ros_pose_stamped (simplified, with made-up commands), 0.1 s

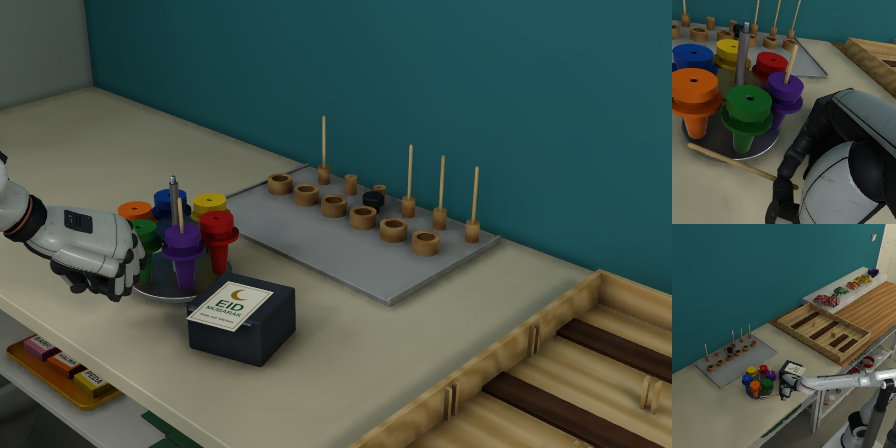R 463 226 56, 25 24 -94, 80 -59 7, 0, tips 25 55 154, 26 75 157, 9 62 96, -14 59 85, -30 57 77. Base. Camera -220 -876 779, 66 61 -44, 68 -73 0
pose: {position: {x: 0.4627, y: 0.2255, z: 0.0559}, orientation: {x: -0.875, y: -0.450, z: -0.170, w: 0.047}}
gripper: {position: 0.0000}
thumb: {thumb_x: 0.0249, thumb_y: 0.0545, thumb_z: 0.1543}
index: {index_x: 0.0265, index_y: 0.0748, index_z: 0.1565}
middle: {middle_x: 0.0088, middle_y: 0.0623, middle_z: 0.0958}
ring: {ring_x: -0.0141, ring_y: 0.0588, ring_z: 0.0852}
little: {little_x: -0.0302, little_y: 0.0574, little_z: 0.0772}
base: {forward: 0.0000, left: 0.0000, turn_left: 0.000}

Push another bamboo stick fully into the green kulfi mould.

pose: {position: {x: 0.4628, y: 0.2248, z: 0.0574}, orientation: {x: -0.876, y: -0.450, z: -0.170, w: 0.047}}
thumb: {thumb_x: 0.0250, thumb_y: 0.0565, thumb_z: 0.1532}
index: {index_x: 0.0273, index_y: 0.0719, index_z: 0.1551}
middle: {middle_x: 0.0086, middle_y: 0.0626, middle_z: 0.0964}
ring: {ring_x: -0.0143, ring_y: 0.0596, ring_z: 0.0846}
little: {little_x: -0.0297, little_y: 0.0575, little_z: 0.0774}
